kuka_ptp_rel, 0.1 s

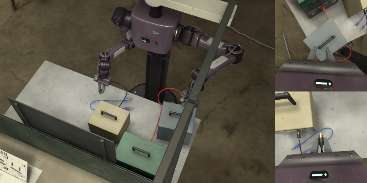R joints -14 -6 13 128 -42 -89 32, 424 -238 179, 39 -4 -92, -8 -100 1, 17. L joints 124 77 -116 113 -82 10 91, 447 344 342, 17 -13 -98, -58 -82 1, 32. Torso joints 873. Base. Camera 1442 406 2046, -50 -19 -85, -36 93 0

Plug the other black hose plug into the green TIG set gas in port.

R: PTP_REL {A1 -0.17, A2 -0.44, A3 -0.12, A4 0.37, A5 -0.05, A6 -0.09, A7 -0.29}
R: GRIP(0.0)
